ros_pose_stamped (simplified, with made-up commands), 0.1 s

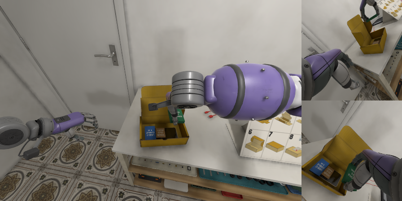R 486 -60 966, 2 -16 -99, 99 13 0, 65, tips 16 7 125, 21 87 125, 5 87 126, -13 84 122. L 429 293 890, 21 -15 -97, -79 55 -26, 56, tips 15 -12 125, 21 -82 125, 4 -83 126, -13 -82 122. Base. Camera 172 6 1313, 74 6 -66, 8 -100 0
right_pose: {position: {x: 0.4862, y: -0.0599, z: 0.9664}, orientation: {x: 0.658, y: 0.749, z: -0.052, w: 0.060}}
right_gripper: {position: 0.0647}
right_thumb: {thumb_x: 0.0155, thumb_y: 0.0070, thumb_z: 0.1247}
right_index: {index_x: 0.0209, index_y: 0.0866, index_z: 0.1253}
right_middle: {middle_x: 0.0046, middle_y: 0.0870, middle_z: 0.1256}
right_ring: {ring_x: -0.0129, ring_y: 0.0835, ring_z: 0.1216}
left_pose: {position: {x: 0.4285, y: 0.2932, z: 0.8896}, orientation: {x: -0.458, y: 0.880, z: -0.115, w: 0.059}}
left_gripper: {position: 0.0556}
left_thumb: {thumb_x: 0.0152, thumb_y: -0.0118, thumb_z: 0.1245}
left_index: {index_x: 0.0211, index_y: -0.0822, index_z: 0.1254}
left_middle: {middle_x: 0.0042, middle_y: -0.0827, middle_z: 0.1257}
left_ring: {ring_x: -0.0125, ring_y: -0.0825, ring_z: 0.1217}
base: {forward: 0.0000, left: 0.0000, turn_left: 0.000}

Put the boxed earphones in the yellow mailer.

right_pose: {position: {x: 0.4953, y: -0.0602, z: 0.9144}, orientation: {x: 0.654, y: 0.752, z: -0.051, w: 0.061}}
right_gripper: {position: 0.0499}
right_thumb: {thumb_x: 0.0166, thumb_y: 0.0290, thumb_z: 0.1226}
right_index: {index_x: 0.0203, index_y: 0.0737, index_z: 0.1253}
right_middle: {middle_x: 0.0041, middle_y: 0.0806, middle_z: 0.1250}
right_ring: {ring_x: -0.0128, ring_y: 0.0827, ring_z: 0.1216}
left_pose: {position: {x: 0.4287, y: 0.2930, z: 0.8897}, orientation: {x: -0.458, y: 0.880, z: -0.115, w: 0.059}}
left_gripper: {position: 0.0559}
left_thumb: {thumb_x: 0.0151, thumb_y: -0.0125, thumb_z: 0.1250}
left_index: {index_x: 0.0212, index_y: -0.0820, index_z: 0.1254}
left_middle: {middle_x: 0.0042, middle_y: -0.0826, middle_z: 0.1257}
left_ring: {ring_x: -0.0125, ring_y: -0.0826, ring_z: 0.1217}
